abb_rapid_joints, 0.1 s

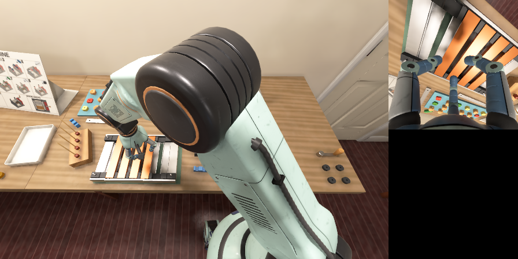R joints -53 37 96 -7 45 -31, 324 421 101, 2 -3 -100, 2 100 -2, 50, tips 0 -33 147, 28 17 146, -28 17 147. Torso joints 321. Base. Head 0 57. Camera 37 210 696, 54 0 -84, 0 -100 0
MoveAbsJ [-53.1,37.1,96.0,-6.9,45.3,-31.2], vmax, fine, tool0;
g_MoveTo 49.5;
Set_thumb [0.0,-33.0,146.8];
Set_index [27.8,17.0,146.5];
Set_middle [-27.8,17.0,146.6];
Set_torso [321.2];
Set_base [0.0,0.0,0.0];
Set_head [0.1,57.4];

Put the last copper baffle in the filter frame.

MoveAbsJ [-53.1,36.7,95.8,-6.8,46.0,-31.2], vmax, fine, tool0;
Set_index [27.4,17.4,145.9];
Set_middle [-28.0,16.9,146.8];
Set_base [0.1,0.1,0.0];
